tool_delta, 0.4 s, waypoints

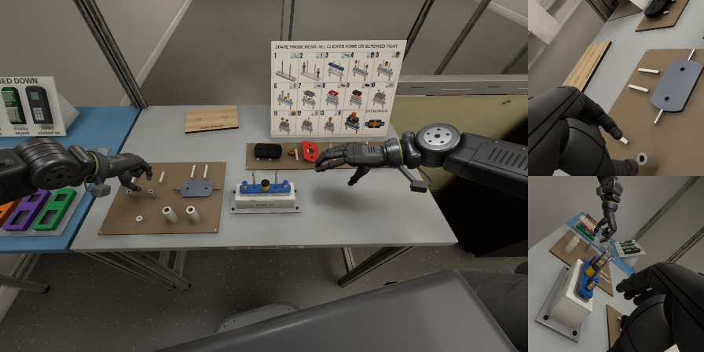R 177 419 313, -42 91 7, -89 -42 16, 81, tips 13 -10 103, 18 89 104, 3 90 105, -11 90 102, -24 88 86. L -315 453 314, 0 100 0, -42 0 -91, 14, tips 13 -21 104, 13 -58 105, 5 -36 62, -8 -34 55, -18 -33 49. Base. Head -13 53. Camera 534, 0 80 60, 100 0 0

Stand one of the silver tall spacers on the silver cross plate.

R500499500t500500500i500500500 L493503525500500498499t500501500i500500500m500500500l500500499 B500500501 E500500
